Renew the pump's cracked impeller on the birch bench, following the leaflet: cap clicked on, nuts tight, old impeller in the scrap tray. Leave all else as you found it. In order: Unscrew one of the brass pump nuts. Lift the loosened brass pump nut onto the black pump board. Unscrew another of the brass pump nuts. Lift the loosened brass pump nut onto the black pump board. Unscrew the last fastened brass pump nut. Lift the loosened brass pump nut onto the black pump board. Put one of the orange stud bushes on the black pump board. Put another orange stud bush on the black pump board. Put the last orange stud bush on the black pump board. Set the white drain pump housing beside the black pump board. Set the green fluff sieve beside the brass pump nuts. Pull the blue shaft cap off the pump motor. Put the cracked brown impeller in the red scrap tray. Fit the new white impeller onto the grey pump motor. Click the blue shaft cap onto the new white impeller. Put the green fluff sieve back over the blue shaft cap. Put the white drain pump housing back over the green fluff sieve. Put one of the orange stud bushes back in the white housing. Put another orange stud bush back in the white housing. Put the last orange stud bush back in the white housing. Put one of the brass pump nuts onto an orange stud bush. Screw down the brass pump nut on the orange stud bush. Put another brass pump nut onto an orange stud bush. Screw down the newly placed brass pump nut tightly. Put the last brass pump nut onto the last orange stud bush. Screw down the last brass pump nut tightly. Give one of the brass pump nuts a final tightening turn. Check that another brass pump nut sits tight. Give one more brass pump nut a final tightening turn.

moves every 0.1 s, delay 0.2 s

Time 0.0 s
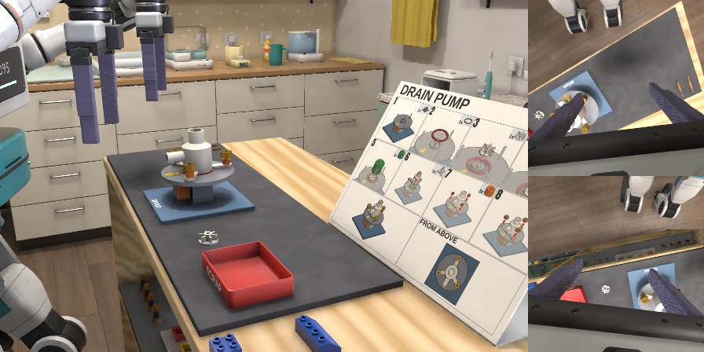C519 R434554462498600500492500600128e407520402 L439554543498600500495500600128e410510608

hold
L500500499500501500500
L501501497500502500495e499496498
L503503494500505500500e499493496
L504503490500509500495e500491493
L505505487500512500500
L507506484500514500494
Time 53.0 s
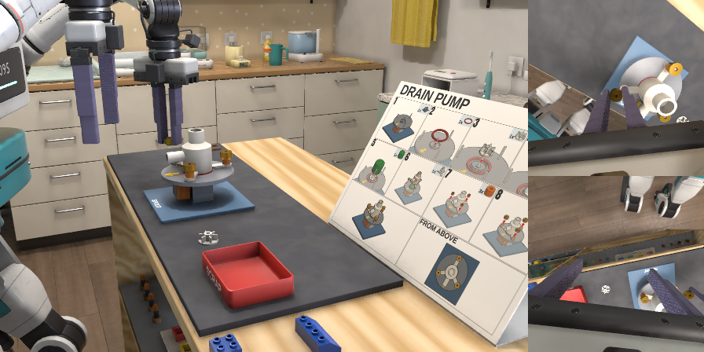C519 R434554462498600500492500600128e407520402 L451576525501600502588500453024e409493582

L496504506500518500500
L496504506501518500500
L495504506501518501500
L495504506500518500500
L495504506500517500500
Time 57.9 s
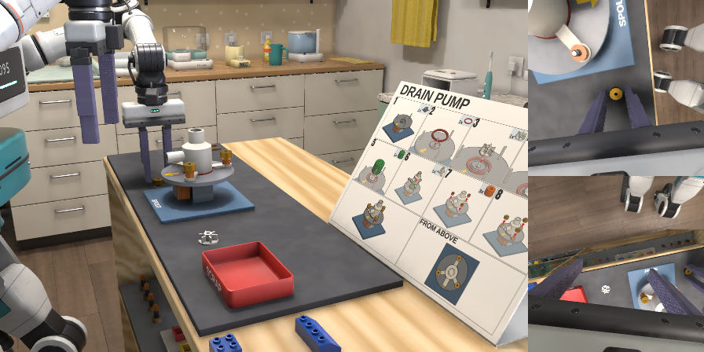C519 R434554462498600500492500600128e407520402 L443599533501600498405500467034e414514602

L509481499500517500500
L510483500500518500500
L510484500500518500500
L510484500500518500500
L511484499500518500500e501495494
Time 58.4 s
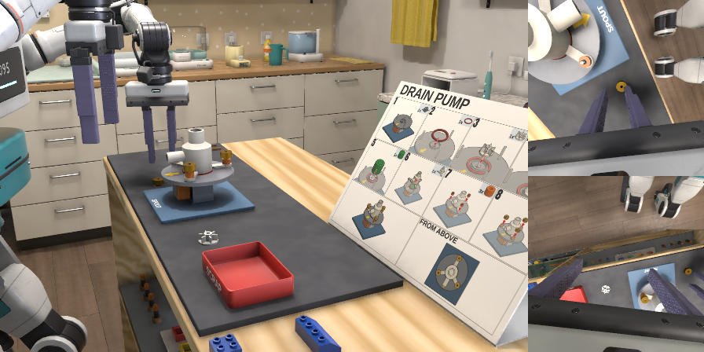C519 R434554462498600500492500600128e407520402 L446589532500600498400500497034e413512602

L511485499500518500500
L512486499500518500500
L513488499501517500500
L513489499501517500500
L514491497500518500500
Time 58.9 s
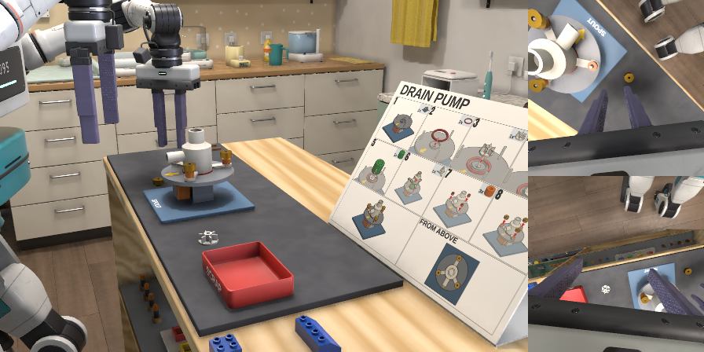C519 R433554462499600500492500600128e407520402 L452580531499600497405500531034e414510600

L515493496500518500500
L515494496500518499500
L515495496500518499500
L516496496500518500500
L516497497500517500500
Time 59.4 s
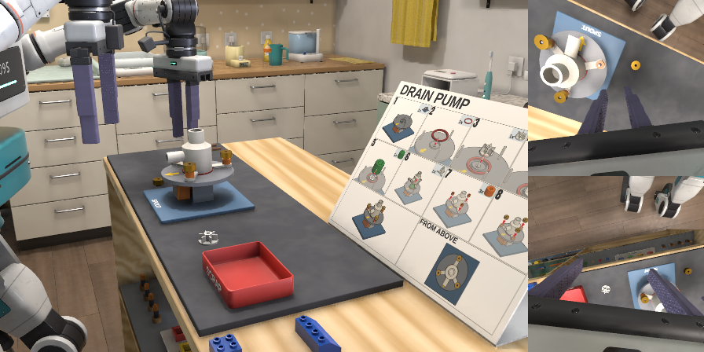C519 R434554462498600500492500600128e407520402 L459575530498600498421500562034e416511594

L516497497500517500500
L516496497500518499500
L515497496500518499500
L515498494500518500500
L514498493500518500500
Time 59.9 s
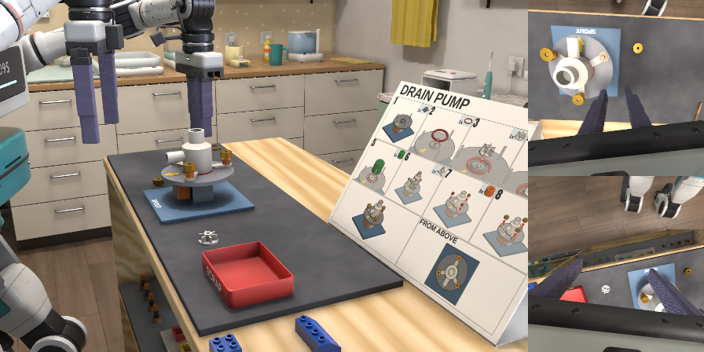C519 R434554462499600500492500600128e407520402 L467573528498600499447500585034e419513587

L512498492500518499500
L511499490500518499500
L509500488500518499500
L508501487500518499500
L508501487500517500500
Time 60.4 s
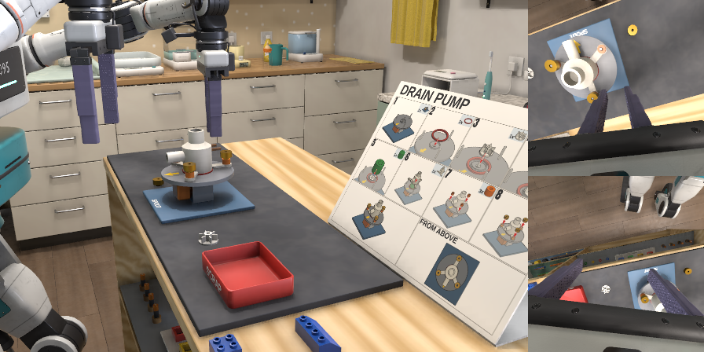C519 R433554462499600500492500600128e407520402 L473572525497600499479500598034e420515577

L508501486500517500500
L507501486500518499500
L507502486500518499500
L507504487500517500500
L505509491500514500500
